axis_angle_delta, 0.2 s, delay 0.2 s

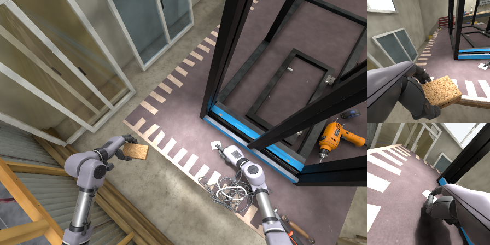R 375 -225 -4, 17 10 -98, 85 48 20, 0, tips 33 78 95, 26 110 121, 5 40 64, -11 38 58, -27 36 54. L 370 231 175, -7 -41 -91, -99 17 0, 57, tips 15 -10 124, 24 -82 125, 5 -82 125, -14 -83 121, -34 -76 110. Base. Camera 216 -1 908, 36 0 -93, -1 -100 0

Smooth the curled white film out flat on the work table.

right position: 0.9 1.6 -0.2; rotation: 0.09 0.30 0.95 1.1; thumb: 0.0 0.1 0.0; index: 0.0 -0.1 0.1; middle: 0.0 0.0 0.0; ring: 0.0 0.0 0.0; little: 0.0 0.0 0.0
left position: 0.0 0.0 0.0; gripper: 4.2; thumb: 0.1 -1.8 -0.2; index: 0.1 1.1 -0.1; middle: 0.0 0.5 -0.1; ring: -0.2 0.2 -0.1; little: 0.0 0.0 0.0
